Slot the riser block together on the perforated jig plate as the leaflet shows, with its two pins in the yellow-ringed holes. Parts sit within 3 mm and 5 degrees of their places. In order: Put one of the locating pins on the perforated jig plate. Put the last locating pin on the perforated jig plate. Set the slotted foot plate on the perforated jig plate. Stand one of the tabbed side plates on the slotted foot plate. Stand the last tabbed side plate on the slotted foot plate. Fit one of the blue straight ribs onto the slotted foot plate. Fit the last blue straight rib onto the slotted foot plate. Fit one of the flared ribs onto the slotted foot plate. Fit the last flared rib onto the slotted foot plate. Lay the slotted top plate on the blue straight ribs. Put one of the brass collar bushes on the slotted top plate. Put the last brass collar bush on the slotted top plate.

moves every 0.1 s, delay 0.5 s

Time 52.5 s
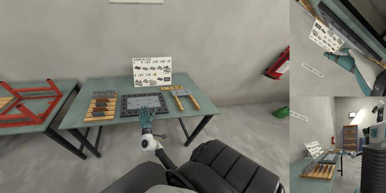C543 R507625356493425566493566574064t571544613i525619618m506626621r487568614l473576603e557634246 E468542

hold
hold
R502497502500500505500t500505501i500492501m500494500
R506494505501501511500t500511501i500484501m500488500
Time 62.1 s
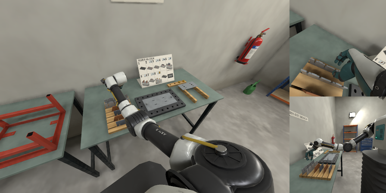C543 R444633402485599494465500594026t515526624i524568625m506567625r490540566l478539560e496598310 E468542

R499506499t500505500i500495500m500495500
R498513499501499500500
R498516499t500504500i500495500m500495500
R498515499t500504500i500495500m500495500
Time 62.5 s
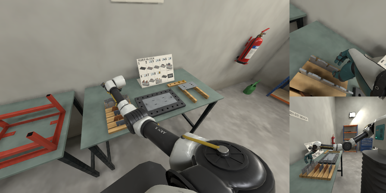C543 R442639403487599495463500593026t515526624i524568625m506567625r490540566l478539560e495595312 E468542

R499509499t500504500i500495500m500495500
Rt500504500i500495500m500495500
Rt500504500i500495500m500495500
R500498498t500504500i500495500m500495500
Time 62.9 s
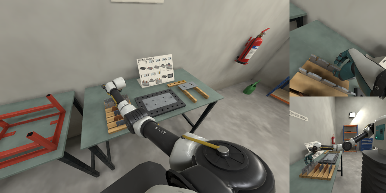C543 R442643403487599495463500593017t515531624i524563625m506563625r490540566l478539560e495595312 E468542

Rt500505500i500495500m500495500
Rt500504498i499498499m500498498
Rt501514494i498495497m500494496r500500498l501501498
Rt503523490i497491495m499490494r500500497l501500497
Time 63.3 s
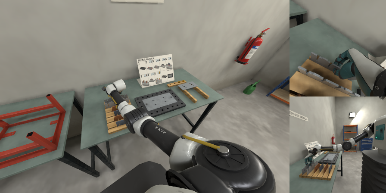C543 R442647403487599495463500593007t515535624i524557625m506556626r490540566l478539560e494595312 E468542

Rt503524490i498489496m499489494r500500497l501500497
Ri498489496m499488494r500500497l501500497
Rr500500497
Ri497489495r500500497l500500498
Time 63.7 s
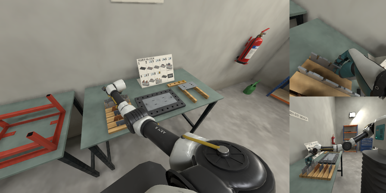C543 R442647403487599495463500593002t515537624i524554625m506554625r490540566l478539560e494595312 E468542

Rr500500497l500500498
Rt504523490
hold
hold
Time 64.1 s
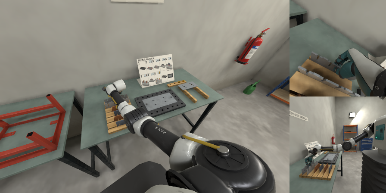C543 R442647403487599495463500593000t515539624i524553625m506553625r490540562l479539556e494595312 E468542

hold
Rr500501500
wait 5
R500487498
R500475498
R499457499
R501444499
R507438499
R516442500
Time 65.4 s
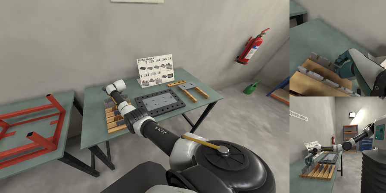C543 R442647403487599495463499593000t515539624i523553625m506553625r490540559l479539554e494595312 E468542

R533457502501500501500
R547473503
R558489503
R560493503
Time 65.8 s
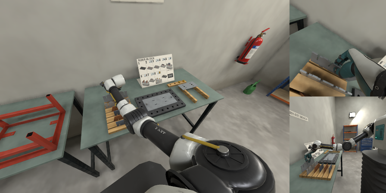C543 R442634403487599495463499593000t516539624i523553625m506553625r490540559l479539554e494595311 E468542

R560496503
R559496502501500500500
R558496502
R560497502
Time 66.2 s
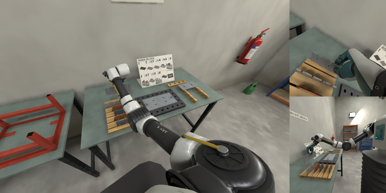C543 R453618404486599497463498593000t516539624i523553625m506553625r490540559l479539554e500597314 E468542

R559496503
R560497503500500500500
R558496503501500500500
R558496502
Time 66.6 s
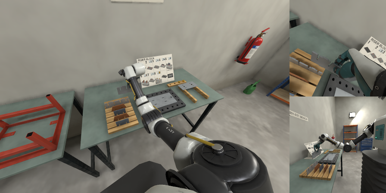C543 R477617405486599497463497593000t516539624i523553625m506553625r490540559l479539554e516605316 E468542

R559496502501500500500
R557498502
R551508502
R540520501
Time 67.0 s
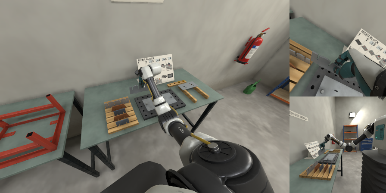C543 R501617407486599498463497593000t516539624i523553625m506553625r490540559l479539554e538608318 E468542

R523533500
R509539499
R500537498
R499528498501500500500
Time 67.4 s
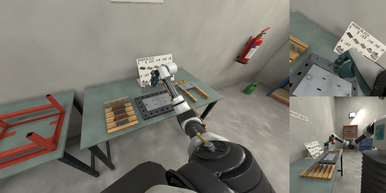C543 R524617409486599499463496593000t516539624i523553625m506553625r490540559l479539554e562604317 E468542

R500514498
hold
hold
hold
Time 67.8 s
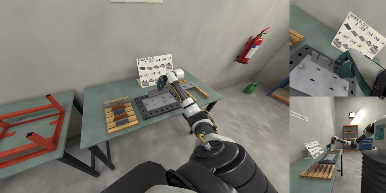C543 R535630410486599499463496593000t516539624i523553625m506553625r490540559l479539554e571604313 E468542

hold
R499496499
hold
hold
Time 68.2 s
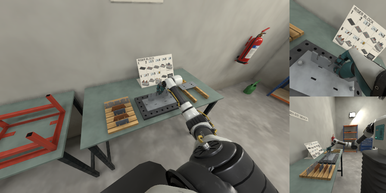C543 R535639409485599499463495593000t516539624i523553625m506553625r490540559l479539554e570607310 E468542

hold
R500497499500499501500
R500498499501497501500
R501500499501497501500
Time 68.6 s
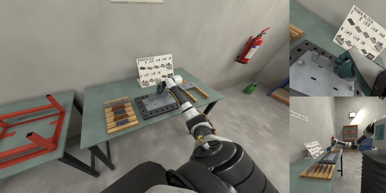C543 R535639410486599499463495593000t516539624i523553625m506553625r490540559l479539554e570607311 E468542

R500501498
R500501498500499500500
R499501498
R499501499
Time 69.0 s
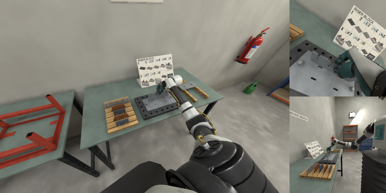C543 R535639410485599499462495592000t516539624i523553625m506553625r490540559l479539554e570607311 E468542

R499501499
R500500499
R500498498
hold
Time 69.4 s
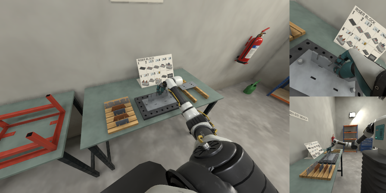C543 R535641410485599499459494591000t516539624i523553625m506553625r490540559l479539554e570607311 E468542

hold
hold
R500497498t502512496i499494498m500494497
Rt499500500i500499500m500499500
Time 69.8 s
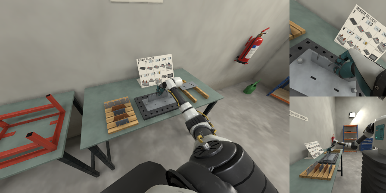C543 R535642410485599499459494591000t516539624i523553625m506553625r490540559l479539554e570607310 E468542

Rt500498500i500502500m500502500
Rt500496500i500504500m500504500
Rt500491499i500512500m500513499r500500502l500500502
R500499499t500490500i500512500m500513500r500499503
Rt500493500m500509500r500498503
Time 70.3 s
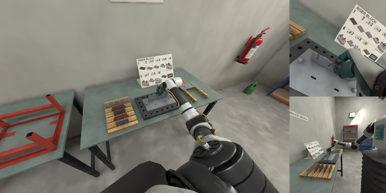C543 R535642410485599499459494591000t516538624i524554625m506553625r490540559l479539554e570607310 E468542

Ri500503500m500503500r500500502l500500502
Rr500500502
Rr500500502l500500502
R499496498r500500502
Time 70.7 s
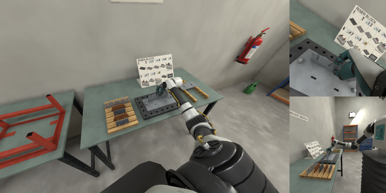C543 R535642410485599499459494591016t515531624i524562625m506562625r490540560l479539555e570607311 E468542

R499492498l500500502
R499483498r500501501
R499471499r500501501l501500501
R486466496
R463470492
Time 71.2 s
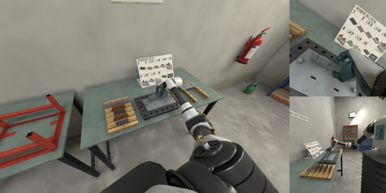C543 R535642410485599499459494591026t515526624i524567625m506568625r490539564l478539558e570607311 E468542

R443481487499500500500
R433490486499501499500
R431495485499501499500
R431497485
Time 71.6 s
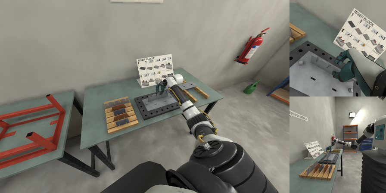C543 R535635410485599499459494591027t515526624i524567625m506568625r491540565l479539559e571606312 E468542

R432497485499500499500
R433498485499501499500
R432497485
R432497485499501500500
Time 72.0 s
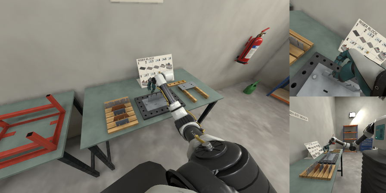C543 R513628405485599499460495592027t515526624i524567625m506568625r491540566l479539559e556611313 E468542

R433497486499500499500
R433499485499500499500
R438505486
R447515488500501500500
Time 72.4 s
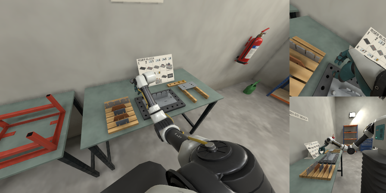C543 R486628400486599497461497592027t515526624i524567625m506568625r491540566l479539559e530615311 E468542

R463523491
R480525494
R494518498
R500509499500500500500
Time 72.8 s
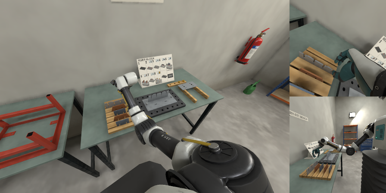C543 R459628394487599496461499592027t515526624i524567625m506568625r491540566l479539559e506610307 E468542

hold
hold
hold
R499506499t500504500i500495500m500495500
